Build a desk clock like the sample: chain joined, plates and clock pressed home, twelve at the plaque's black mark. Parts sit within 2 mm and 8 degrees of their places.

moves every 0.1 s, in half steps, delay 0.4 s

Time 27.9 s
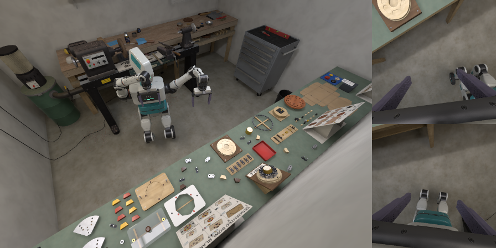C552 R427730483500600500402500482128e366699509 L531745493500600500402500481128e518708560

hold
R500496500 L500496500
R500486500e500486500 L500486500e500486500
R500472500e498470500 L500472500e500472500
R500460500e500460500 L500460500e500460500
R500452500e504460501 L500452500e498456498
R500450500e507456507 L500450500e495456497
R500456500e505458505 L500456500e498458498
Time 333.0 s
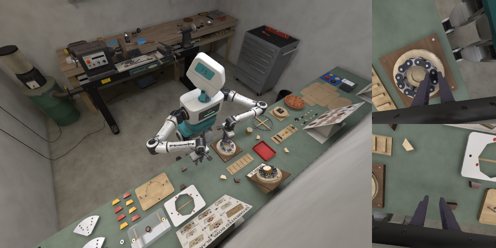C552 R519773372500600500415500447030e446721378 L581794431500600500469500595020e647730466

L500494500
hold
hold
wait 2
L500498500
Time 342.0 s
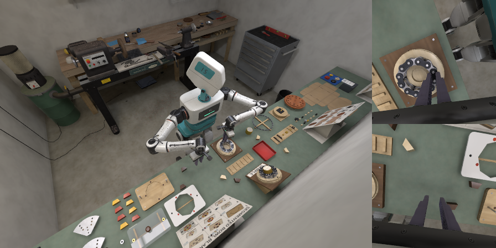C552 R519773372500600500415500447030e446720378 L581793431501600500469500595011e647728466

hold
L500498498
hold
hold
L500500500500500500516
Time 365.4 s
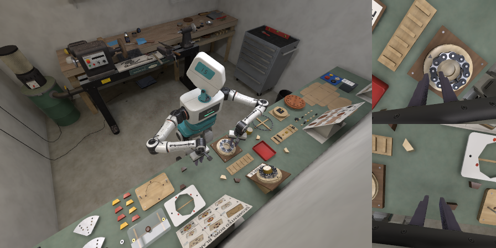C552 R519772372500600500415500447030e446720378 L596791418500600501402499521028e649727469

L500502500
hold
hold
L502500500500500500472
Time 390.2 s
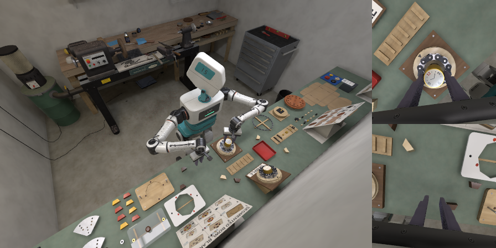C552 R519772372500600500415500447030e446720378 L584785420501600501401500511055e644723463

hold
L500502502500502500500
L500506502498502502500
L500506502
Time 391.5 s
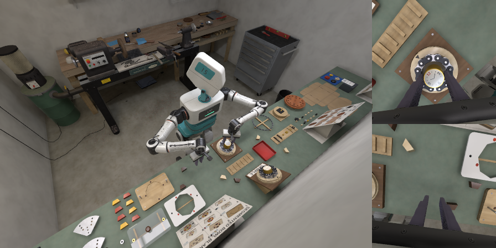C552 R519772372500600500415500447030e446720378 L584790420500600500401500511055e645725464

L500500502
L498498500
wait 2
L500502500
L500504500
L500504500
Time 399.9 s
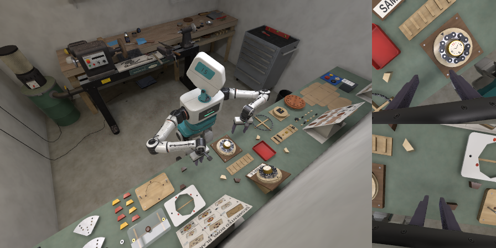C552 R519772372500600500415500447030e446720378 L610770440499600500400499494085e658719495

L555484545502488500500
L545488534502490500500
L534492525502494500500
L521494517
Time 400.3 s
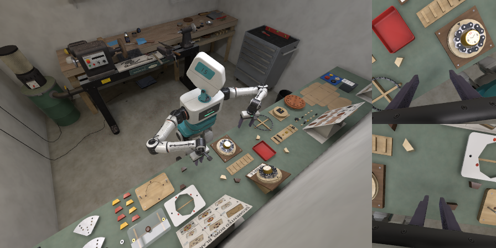C552 R519773372500600501415500447030e446720378 L622766450499600500401499485085e660720509

hold
L500500500500498498500
hold
L500500500
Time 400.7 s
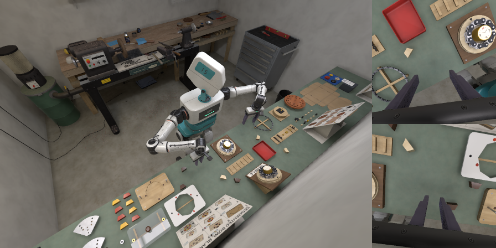C552 R519772372500600500415500447030e446720378 L631764457498600500402498479085e659722522

hold
hold
hold
hold
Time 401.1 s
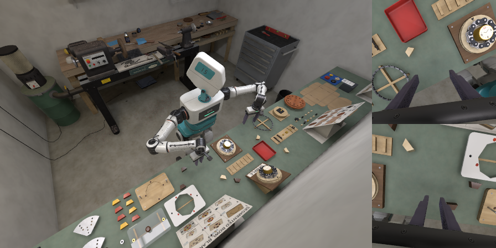C552 R519772372500600500415500447030e446720378 L631764457499600500402499478085e659722522

hold
hold
hold
hold
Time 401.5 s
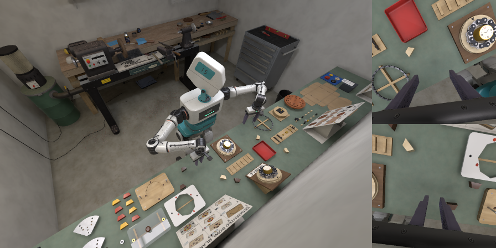C552 R519772372500600500415500447030e446720378 L631764457499600500402499478085e659722522

hold
hold
hold
hold
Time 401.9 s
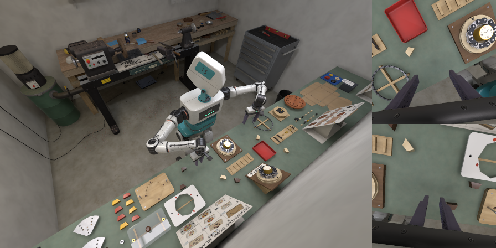C552 R519772372500600500415500447030e446720378 L631764457499600500402499478085e659722522

done
